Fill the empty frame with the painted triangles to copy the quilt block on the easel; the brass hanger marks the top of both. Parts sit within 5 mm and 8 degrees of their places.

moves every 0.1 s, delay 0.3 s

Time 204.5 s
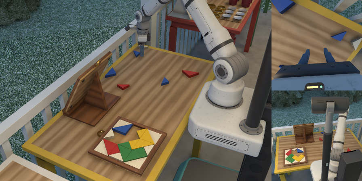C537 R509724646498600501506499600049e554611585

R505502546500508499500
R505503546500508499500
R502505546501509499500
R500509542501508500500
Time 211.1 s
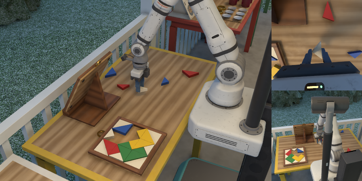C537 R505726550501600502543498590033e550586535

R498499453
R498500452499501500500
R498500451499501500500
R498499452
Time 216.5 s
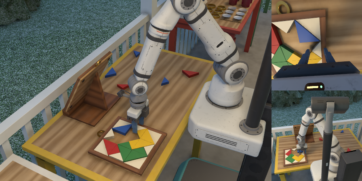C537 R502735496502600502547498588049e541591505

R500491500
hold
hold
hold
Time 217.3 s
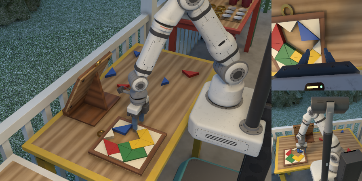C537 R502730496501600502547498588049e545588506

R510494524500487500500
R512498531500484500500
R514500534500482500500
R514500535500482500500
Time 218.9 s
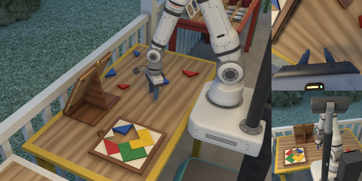C537 R522726545499600502461498592049e559581534

R515500533501482500500
R514499533501482500500
R514499534501482500500
R514500535501482500500
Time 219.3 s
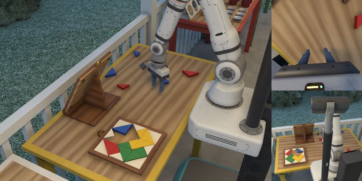C537 R527726558499600501441499580049e561581540

R513500536501482500500
R513501536500482499500
R514503535500482499500
R513507532501483500500
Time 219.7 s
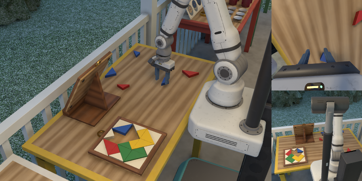C537 R533726573498600501421498561049e565582548

R510514521501488500500
R505520510501494500500
R502519503
R500513500
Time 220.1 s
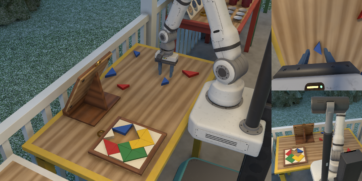C537 R540728589498600501407498536049e566585559

R500506500500500500500
hold
hold
hold
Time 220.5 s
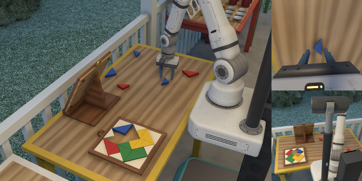C537 R541735590498600501406498533049e563589563

R500501499500500500503
R500504499500500500495
R500506499
R499508499500500500490
R499507499
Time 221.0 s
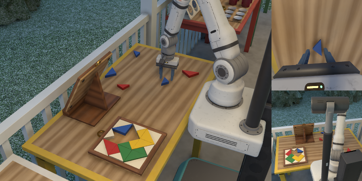C537 R541736590498600501406498533049e563589564

R499505500
R500503500
hold
hold
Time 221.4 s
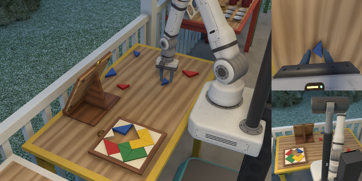C537 R540739590498600501406498533042e561591566

R500499500500500500487
hold
R500500500
hold
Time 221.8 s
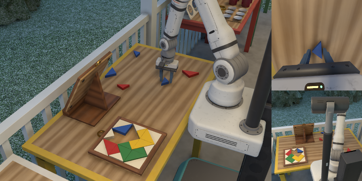C537 R540739590498600501406498533042e561591566

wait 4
R500497500
R500492499
R500484499
R499478498
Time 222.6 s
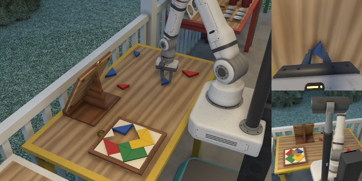C537 R540739590498600501406498533033e561591566

R495474492500503500500
R490474483500508500500
R484484473500513500500
R480496467500516500500
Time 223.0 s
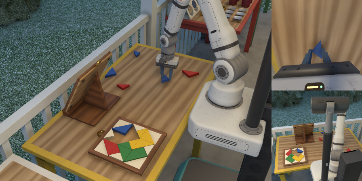C537 R540732589498600501406498534033e565586558

R478501464499517500500
R478500462499518500500
R478499461500518500500
R477499461500518501500
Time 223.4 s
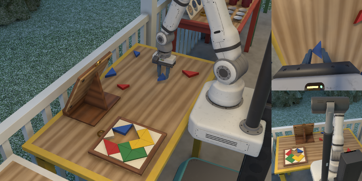C537 R532726577499600502415498552033e563583549

R476499461499518501500
R477500462499519500500
R477500461499519500500
R477500461499518501500
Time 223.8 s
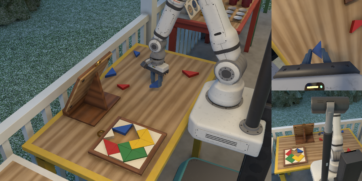C537 R523726561499600503432498573033e558582540

R478499462499518501500
R479499464499518500500
R477499465500518500500
R475500466500518500500
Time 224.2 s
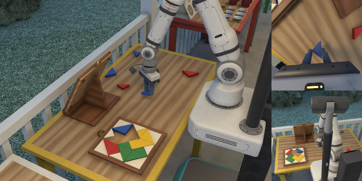C537 R513726544500600502454498589033e553583531

R475500465499518500500
R477500464499518501500
R478499464500518501500
R479500464500518500500
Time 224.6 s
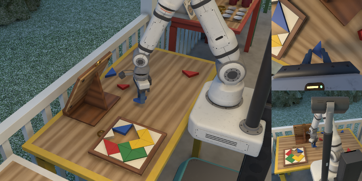C537 R503725529501600503480498598033e548585523

R479500463499518500500
R479500462499518500500
R480500461499518500500
R480500461500518500500
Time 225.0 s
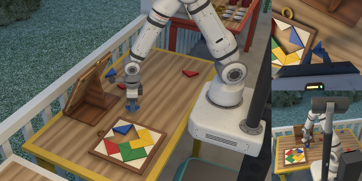C537 R494726513501600503507497600033e544588515

R480501463500517500500
R481503467499515501500
R485509476499511501500
R491513485500506500500
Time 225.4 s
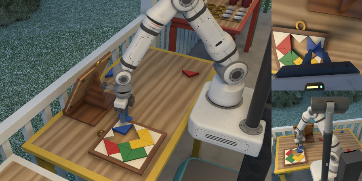C537 R485725497502600502534497594033e539592506

R496512493500503500500
R500509498
R501505500
hold
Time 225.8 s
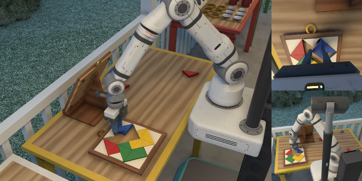C537 R480730487502600502547497588033e534597502

hold
hold
hold
hold
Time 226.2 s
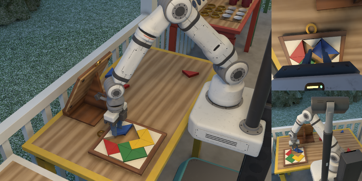C537 R480732487502600502547498588033e533598501

R500500501
R500501502
R500502502
R500502501
R500503501
R500504500
R499504500
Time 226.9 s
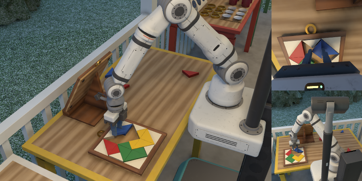C537 R480732488502600502547498588033e533598502

R500504500
R500504500
R500503500
R499501501
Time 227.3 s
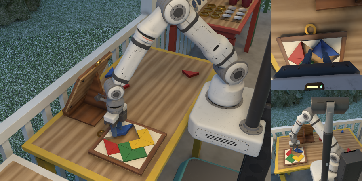C537 R479734488502600502547498588033e532599501

R499500502
R499500502
R499500502
hold
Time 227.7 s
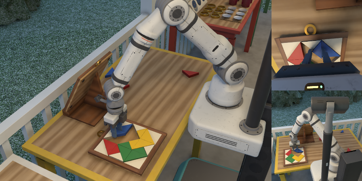C537 R479735488502600502547498588033e531600501

hold
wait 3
R500499500500500500516
hold
hold
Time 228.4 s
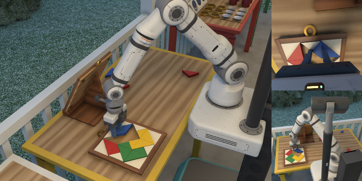C537 R479735489502600502547498588033e531600502

hold
hold
hold
hold
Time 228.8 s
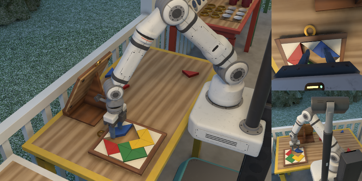C537 R479735489502600502547498588049e531600502

hold
R500498499
R500494499
R501489500
R501487501
R500491501
hold
R500499500
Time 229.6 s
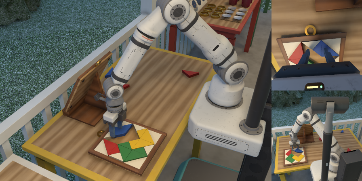C537 R479732489502600502547498588049e533598502

hold
hold
hold
R500496500
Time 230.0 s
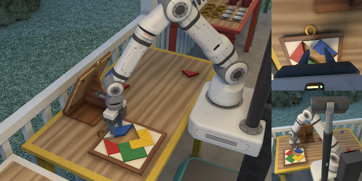C537 R479730489502600502547498588049e534597503

R501491501500499500504
R505488507500496500500
R510489515500492500500
R515493523500487500500
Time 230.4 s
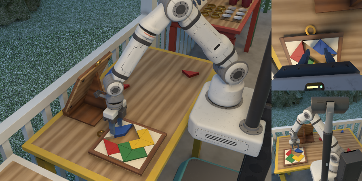C537 R479729489502600502547498588049e534597503

R518496528500484500500
R519499532500483500500
R518500535500482500500
R514500536500482500500
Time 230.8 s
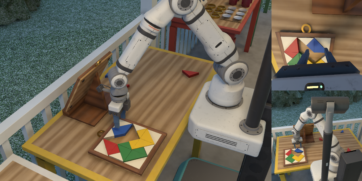C537 R485725498501600502530498595053e540591508

R511500537500483500505
R509500538501483500500
R508500539501482500503
R506500539500482500500
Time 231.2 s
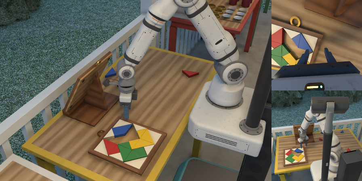C537 R491725513500600501504499600053e543588516

R505500540500482500500
R502500543501482500500
R500501545501482500500
R496502546501483500500
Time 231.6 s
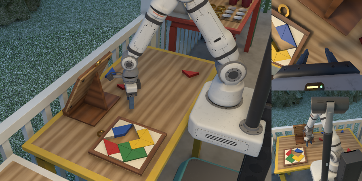C537 R494725531500600501477499597056e545587525

R494502546501483500503
R492501546501483500500
R491501545500483500504
R489502544500484500500
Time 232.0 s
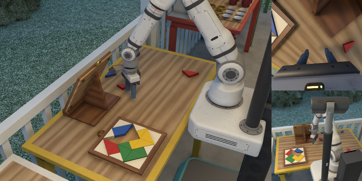C537 R492726550499600502453498588057e544589535

R486502543501485500500
R483501543501485500500
R482500543501485500500
R481499543500486500500
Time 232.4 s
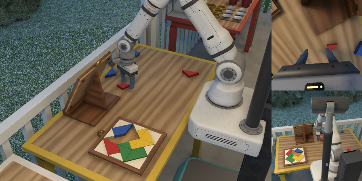C537 R487727570499600501433498574061e541594545

R481499542500487500505
R481499542501487500500
R482500542501487500503
R483500542500487500500
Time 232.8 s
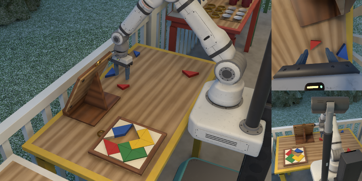C537 R479726588499600501418499558061e537601555

R484501540500488501500
R489510529501492501500
R494518516501496500500
R497517506
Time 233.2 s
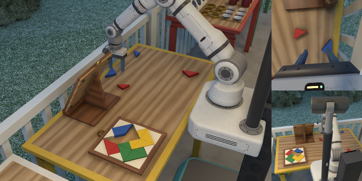C537 R472727606499600501409499541064e534610564

R499511501
R501505499
hold
R500500500
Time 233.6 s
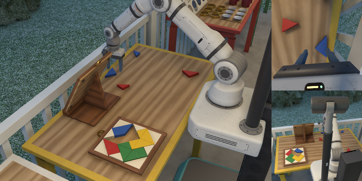C537 R470733610499600501407498538064e531616568

hold
hold
R498500500
R496501501
R495502503500499500500
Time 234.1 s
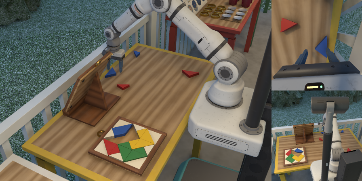C537 R470734610499600501407498538064e531616568

R494503504500499500503
R494504503
R495505502500500500494
R497507502
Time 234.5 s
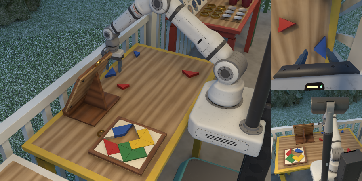C537 R468734611499600501407498537064e530617568

R499509501500500501491
R500507500
R500505500500500500500
hold
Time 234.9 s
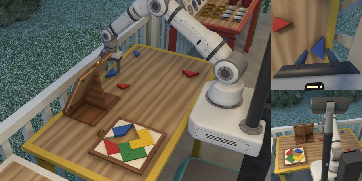C537 R467738612498600501407498537058e528621569

hold
R500499500500500500486
hold
hold
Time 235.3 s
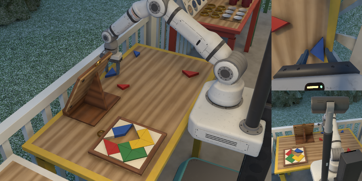C537 R466739612498600501407498537058e527622570

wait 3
R501497499
R501492499
R501484500
R502478499
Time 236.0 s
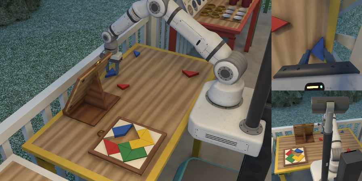C537 R466739612499600501407498537048e528622569

R507474493500502500500
R513474486500505500500
R521483476500508500500
R527495467500511500500
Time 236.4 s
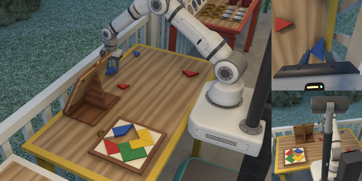C537 R467732612498600501407498537048e531616567

R529500463500514500500
R527499463499516499500
R525499463499517499500
R522499462500517500500
